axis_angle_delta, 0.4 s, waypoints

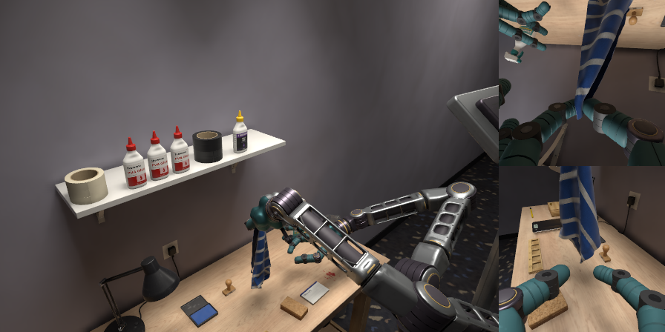R 159 -667 1101, 90 -32 -31, -34 -94 -1, 38, tips 0 -35 232, 37 164 207, 0 31 234, -37 164 207. L 340 -711 1353, -34 -68 -65, 94 -22 -26, 0, tips 0 16 233, 37 -125 232, 0 -10 236, -37 -124 232. Camera 1111 103 2103, -60 -68 -42, -75 66 -1

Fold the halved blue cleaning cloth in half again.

right position: 0.0 0.0 0.0; thumb: 0.0 0.0 0.0; index: 0.0 0.0 0.0; middle: 0.0 0.0 0.0; ring: 0.0 0.0 0.0
left position: 0.0 0.0 0.0; rotation: 0.55 -0.32 0.77 0.1; thumb: 0.0 -0.9 -0.4; index: 0.0 0.0 0.0; middle: 0.0 1.5 -0.7; ring: 0.0 -0.1 0.0
